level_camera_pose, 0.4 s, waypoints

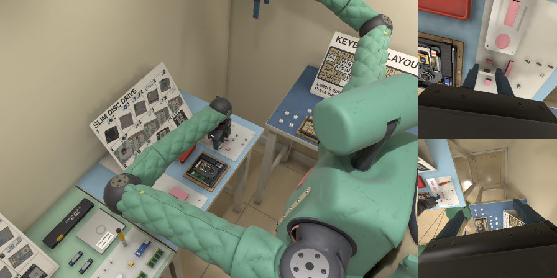R 215 753 1288, 0 100 0, 44 0 90, 110. L 48 1151 904, 0 100 0, 54 0 84, 37. Camera 1978, 0 78 63, 100 0 0
R554688572500600500544500590110 L512788476500600500554500584037

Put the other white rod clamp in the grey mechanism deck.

L512788476500600500554500584029
